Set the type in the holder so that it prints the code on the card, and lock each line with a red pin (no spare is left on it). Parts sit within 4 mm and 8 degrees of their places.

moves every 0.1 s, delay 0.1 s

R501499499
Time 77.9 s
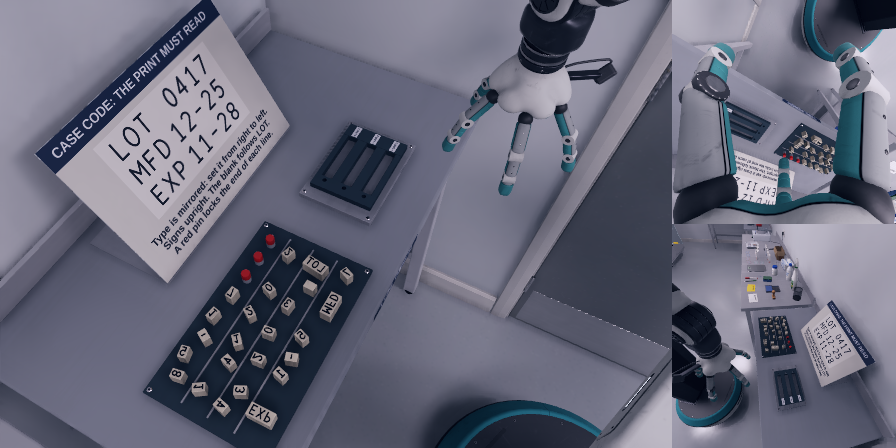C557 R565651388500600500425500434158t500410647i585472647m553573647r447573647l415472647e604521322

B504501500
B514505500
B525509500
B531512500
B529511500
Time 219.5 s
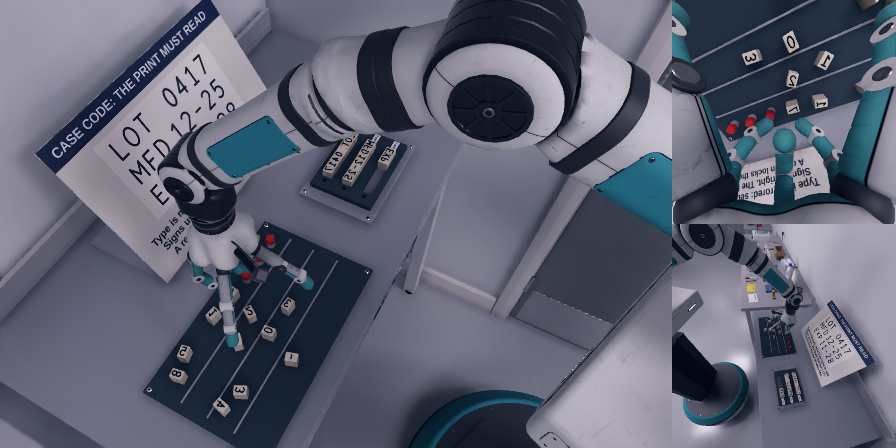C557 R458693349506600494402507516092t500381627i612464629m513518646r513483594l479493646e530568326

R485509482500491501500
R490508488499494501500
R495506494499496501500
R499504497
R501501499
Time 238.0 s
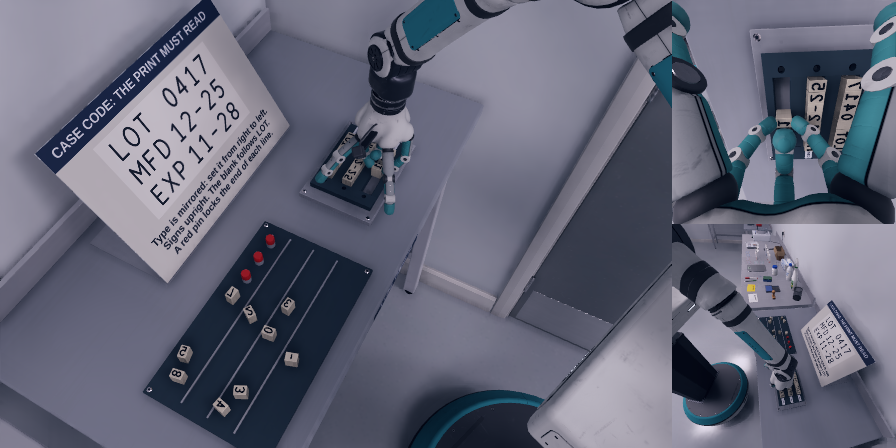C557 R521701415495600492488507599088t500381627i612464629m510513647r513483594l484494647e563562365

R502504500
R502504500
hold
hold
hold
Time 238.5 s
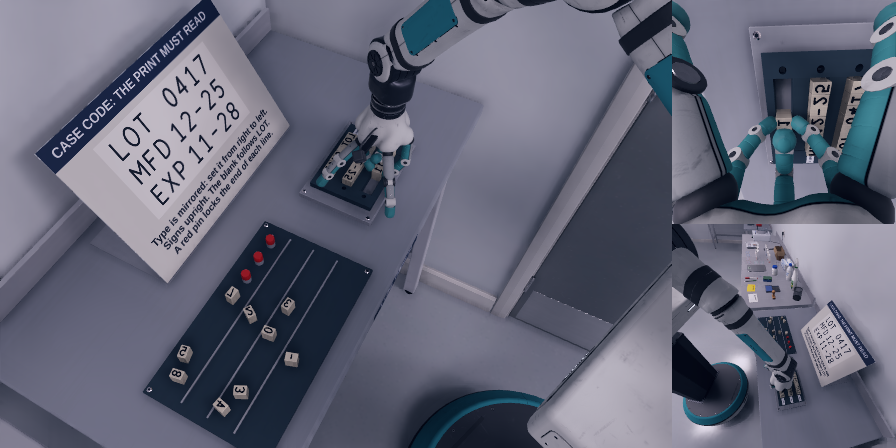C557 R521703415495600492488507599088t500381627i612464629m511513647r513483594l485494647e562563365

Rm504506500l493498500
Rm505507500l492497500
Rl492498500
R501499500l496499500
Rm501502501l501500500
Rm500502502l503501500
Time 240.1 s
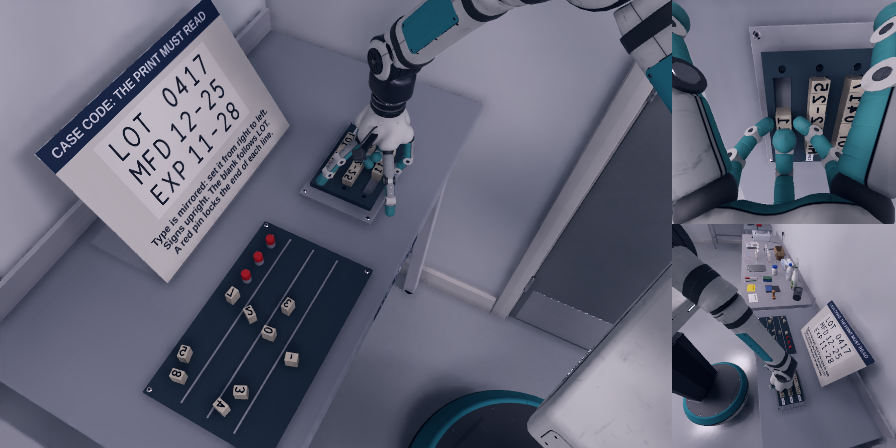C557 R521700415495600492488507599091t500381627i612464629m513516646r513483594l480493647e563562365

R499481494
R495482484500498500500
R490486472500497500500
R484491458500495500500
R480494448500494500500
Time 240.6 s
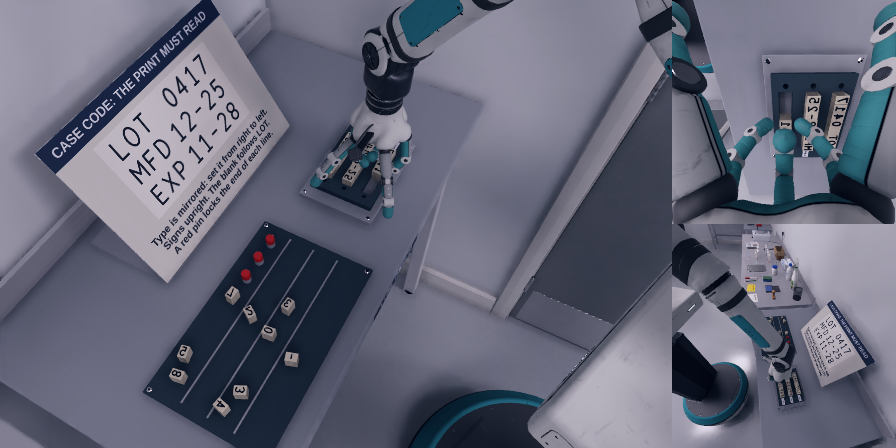C557 R515693401496600493483507598092t500381627i612464629m513518647r513483594l479493647e561553357

R478497441500494500500
R478499439499494500500
R478499438499493500500
R478499439500493500500
R477499438500493500500
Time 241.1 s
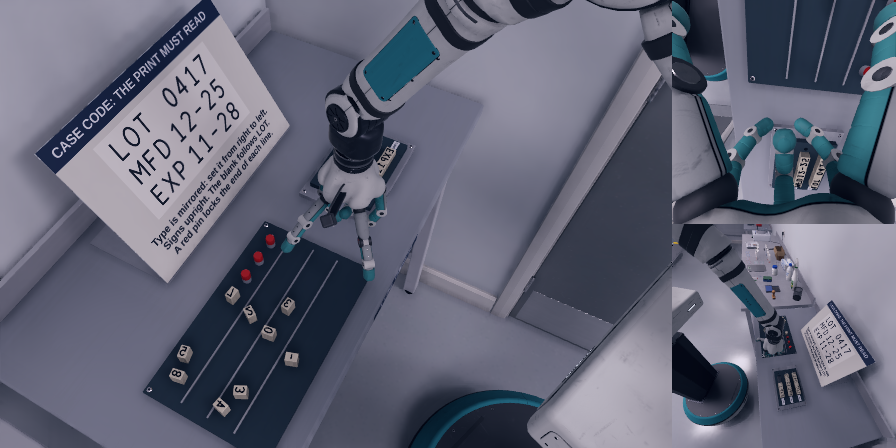C557 R504693372497600493472506596092t500381627i612464629m513518647r513483594l479493647e553546341

R477498438499493500500
R477499439499494500500
R478499441499494501500
R480501445499494501500
R482502451499494501500
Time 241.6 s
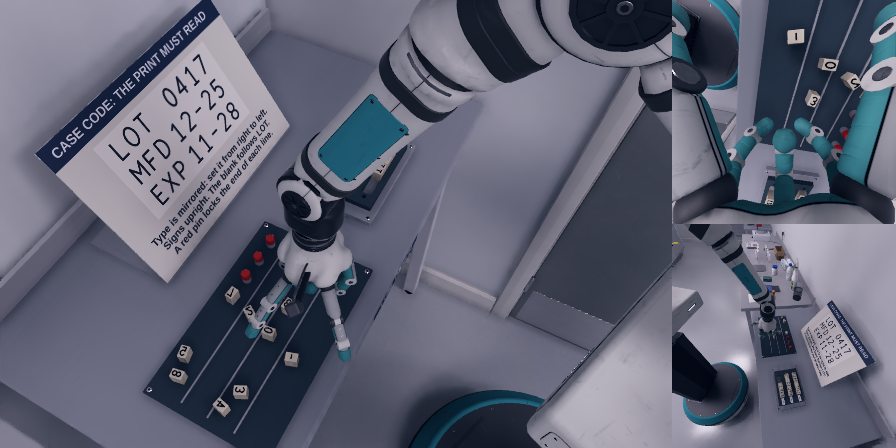C557 R490693337498600492460507591092t500381627i612464629m513518647r513483594l479493647e545545324

R485505459499495500500
R488508467499497500500
R492510477500498500500
R495508485500498501500
R497505492
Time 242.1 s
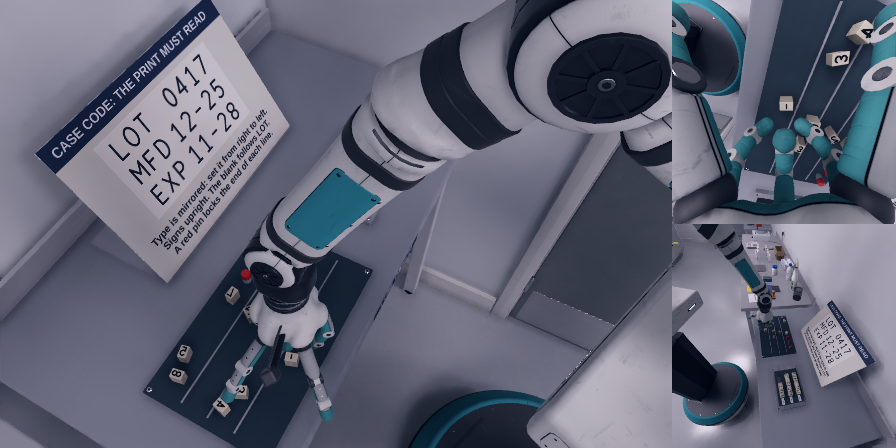C557 R484697323499600492455507589092t500381627i612464629m513518647r513483594l479493647e539549316

R499504497
R500502499
hold
hold
R502499500
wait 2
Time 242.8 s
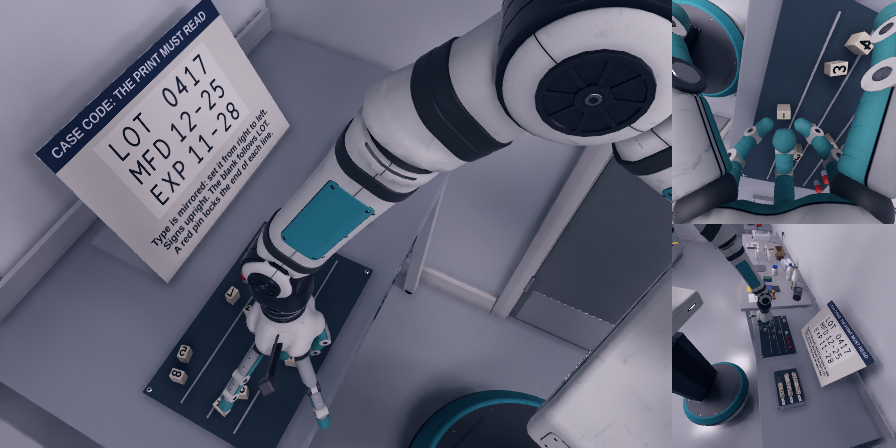C557 R484699323498600492455507589092t500381627i612464629m513518647r513483594l479493647e538550316

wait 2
R501504500
R501508500
R501511500
R501510500
R501507500
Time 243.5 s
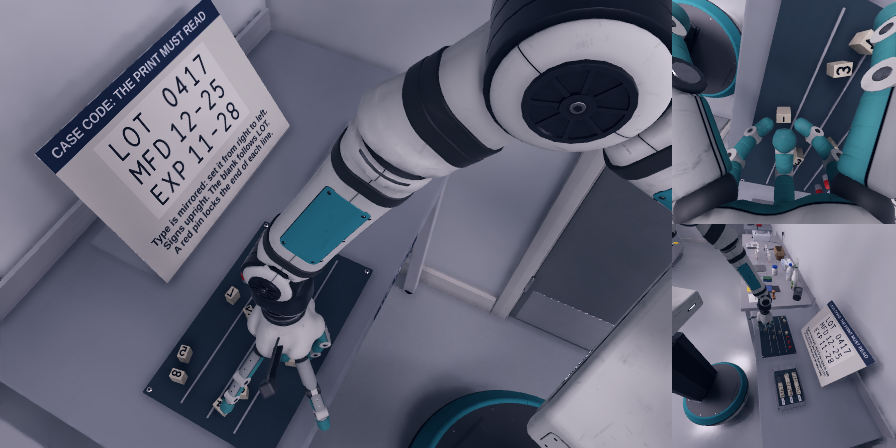C557 R483703323499600492455507589092t500381627i612464629m513518647r513483594l479493647e536553316

R502504500
R502502500
hold
hold
hold
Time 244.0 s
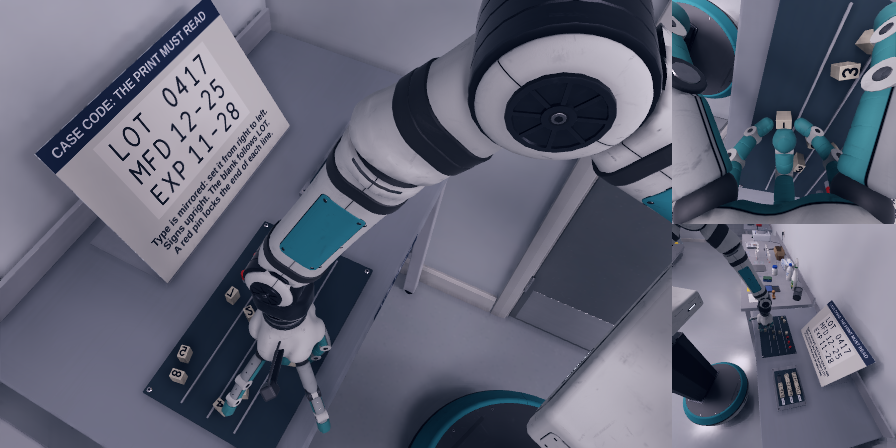C557 R483705323498600492455507589092t500381627i612464629m513518647r513483594l479493647e535554316

Rm497495500l505502500
hold
Rl505502500
hold
Rm498498499l503501499
Rm497497499l504502499
Rm495497498l505502498
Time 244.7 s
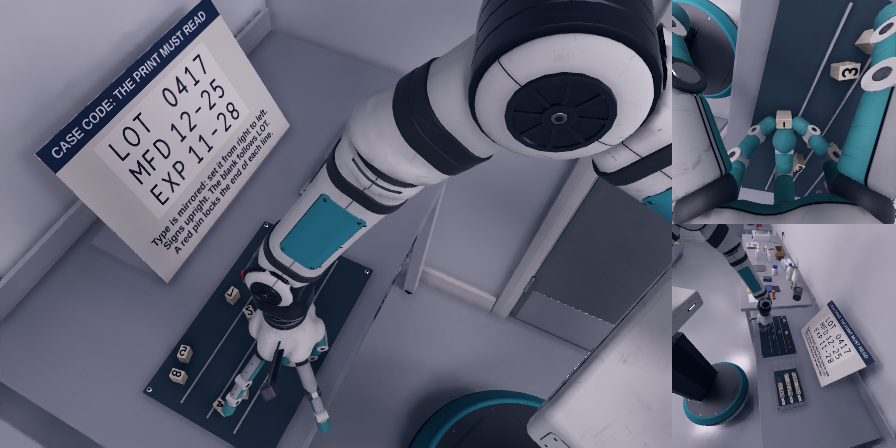C557 R484705323498600492455507589089t500381627i612464629m511514647r513483594l484494647e535554316

Rm494496498l506503498
Rm494496497l506503497
R501499500m494495497l507504497
hold
hold
R501493500
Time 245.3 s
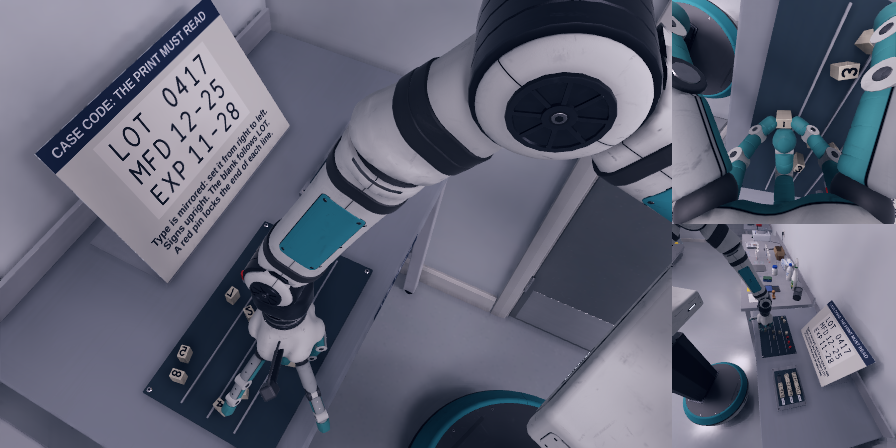C557 R483705323499600492455507589088t500381627i612464629m510514647r513483594l484494648e535554316

R502487501
R503480502500501500500
R504477506
R507479515500501500500
R512484526500502500500
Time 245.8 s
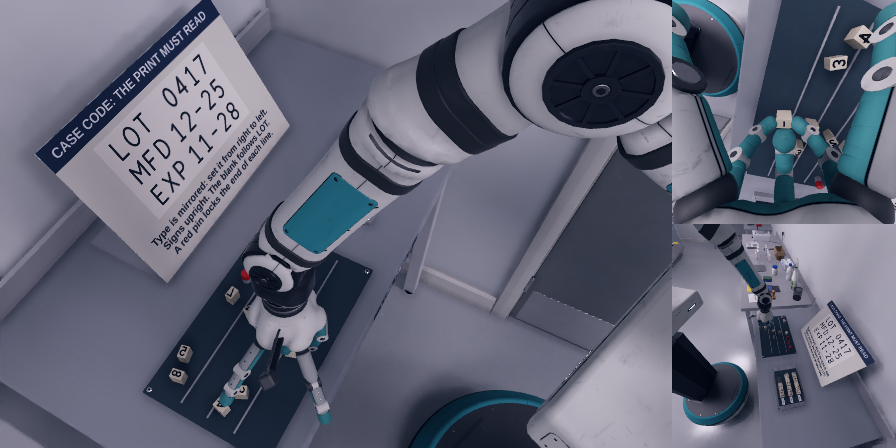C557 R485695326498600492456507590088t500381627i612464629m510514648r513483594l484495648e540547317

R517489539500504500500
R520493549500505500500
R523496555500506500500
R523498558500506500500
R523499559500505500500
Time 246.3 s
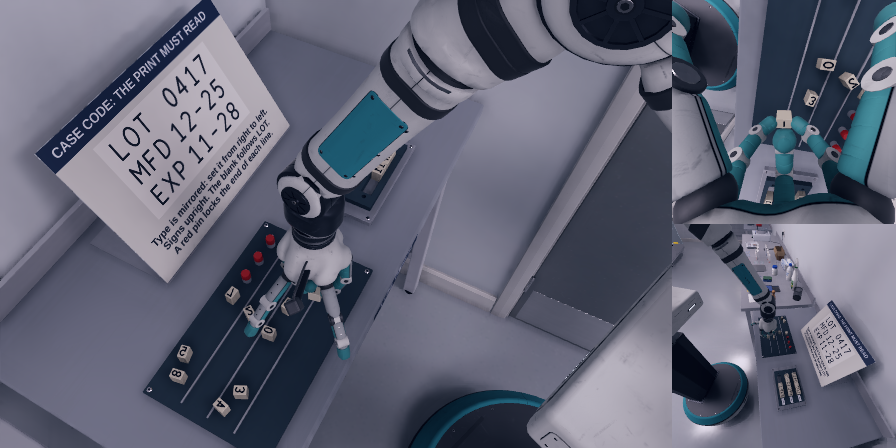C557 R495692352497600491464507593088t500381627i612464629m510514648r513483594l484495648e548545331

R523499559501505499500
R523499558501506499500
R523499558501506500500
R524499557500506500500
R524499556501505500500
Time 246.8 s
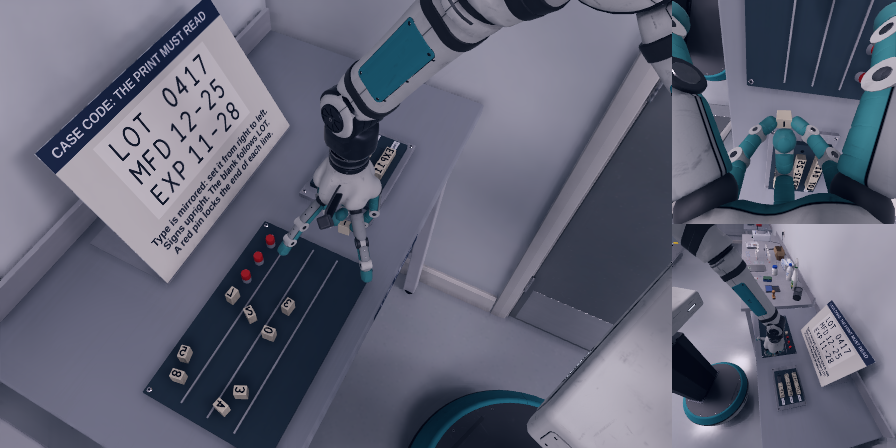C557 R507692383497600491474508596088t500381627i612464629m510514648r513483594l484495648e555549347

R523500551501505500500
R520502546501505500500
R517507538500504500500
R514510531501503500500
R511510522
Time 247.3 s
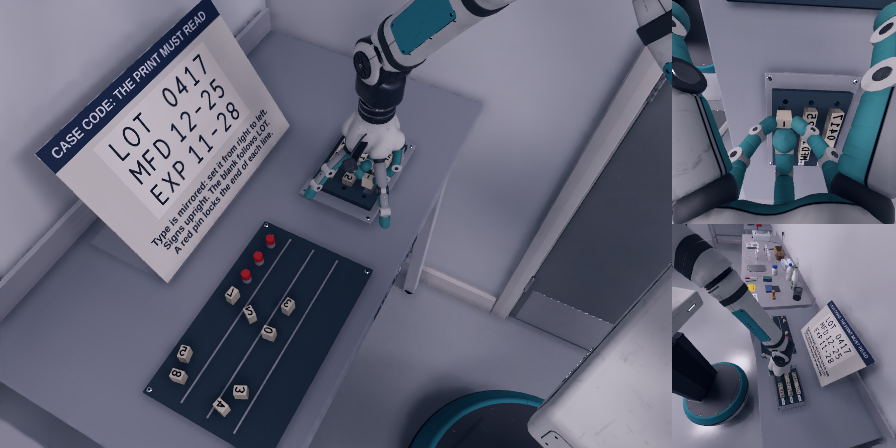C557 R517696408496600492482507598088t500381627i612464629m510514648r513483594l484495648e561556359

R507509515501501500500
R504507508500501500500
R502505503
R501502501
R501500500
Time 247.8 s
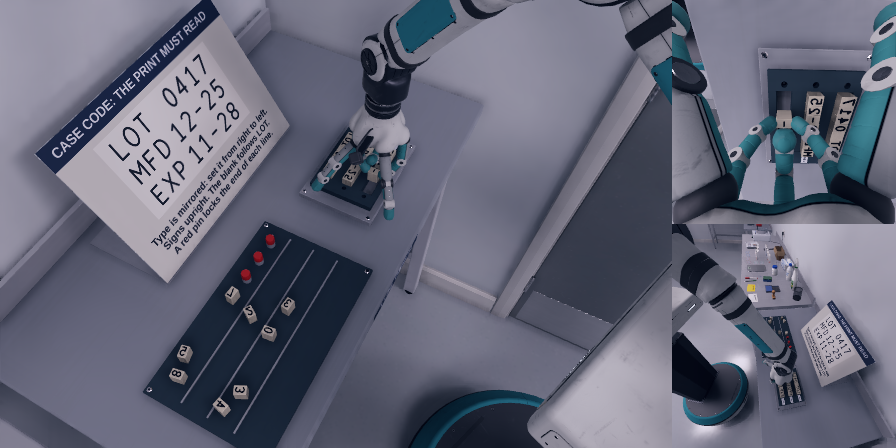C557 R519699411496600492483507598088t500381627i612464629m510514648r513483594l484495648e561559362

hold
hold
R502501500
R503502501500499500500
R503503502
R502503501
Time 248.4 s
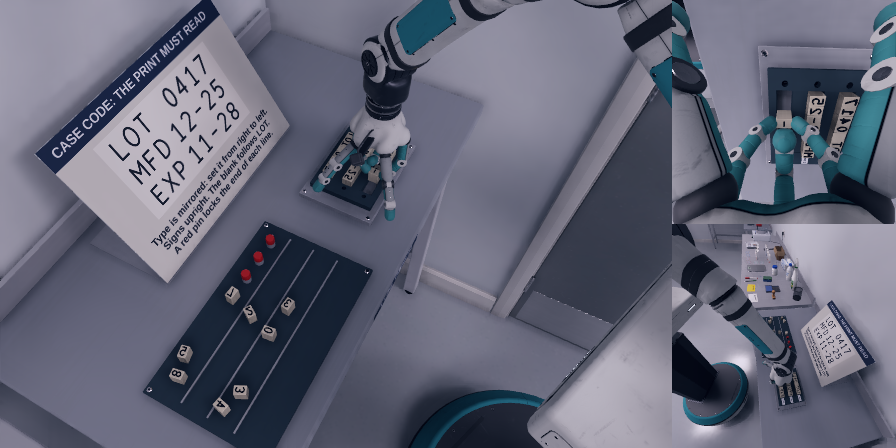C557 R519700412496600492482507598088t500381627i612464629m510514648r513483594l484495648e561560363

R502504500
R502504500
R502504500
R501503500
R501502500
